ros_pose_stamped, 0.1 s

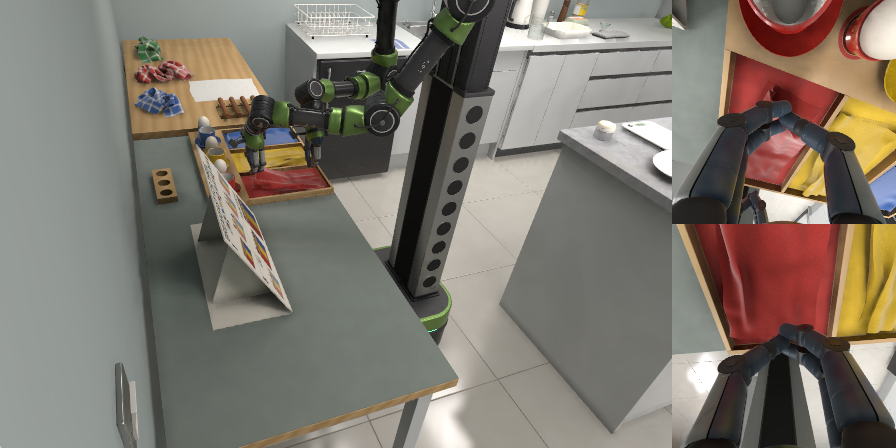R 358 -57 874, 0 -2 -100, 1 -100 2, 0, tips 0 -2 143, 12 4 146, -12 3 146. L 561 -55 876, -1 3 -100, 24 -97 -3, 0, tips 0 3 141, 12 -1 143, -12 -3 144. Base. Camera 875 1280 1685, -34 -73 -60, -93 37 8
right_pose: {position: {x: 0.3584, y: -0.0567, z: 0.8736}, orientation: {x: 1.000, y: 0.003, z: -0.002, w: 0.012}}
right_gripper: {position: 0.0000}
right_thumb: {thumb_x: 0.0000, thumb_y: -0.0019, thumb_z: 0.1434}
right_index: {index_x: 0.0115, index_y: 0.0036, index_z: 0.1458}
right_middle: {middle_x: -0.0115, middle_y: 0.0034, middle_z: 0.1458}
left_pose: {position: {x: 0.5613, y: -0.0553, z: 0.8764}, orientation: {x: -0.993, y: -0.121, z: 0.004, w: 0.016}}
left_gripper: {position: 0.0000}
left_thumb: {thumb_x: 0.0000, thumb_y: 0.0035, thumb_z: 0.1413}
left_index: {index_x: 0.0115, index_y: -0.0010, index_z: 0.1431}
left_middle: {middle_x: -0.0115, middle_y: -0.0026, middle_z: 0.1438}
base: {forward: 0.0000, left: 0.0000, turn_left: 0.000}

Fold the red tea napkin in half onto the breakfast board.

right_pose: {position: {x: 0.3607, y: -0.0642, z: 0.8600}, orientation: {x: 1.000, y: 0.003, z: -0.002, w: 0.012}}
right_gripper: {position: 0.0100}
right_thumb: {thumb_x: 0.0000, thumb_y: -0.0179, thumb_z: 0.1454}
right_index: {index_x: 0.0115, index_y: 0.0166, index_z: 0.1468}
right_middle: {middle_x: -0.0115, middle_y: 0.0174, middle_z: 0.1468}
left_thumb: {thumb_x: 0.0000, thumb_y: -0.0112, thumb_z: 0.1331}
left_index: {index_x: 0.0115, index_y: 0.0091, index_z: 0.1376}
left_middle: {middle_x: -0.0115, middle_y: 0.0095, middle_z: 0.1371}
base: {forward: -0.0001, left: 0.0000, turn_left: -0.001}
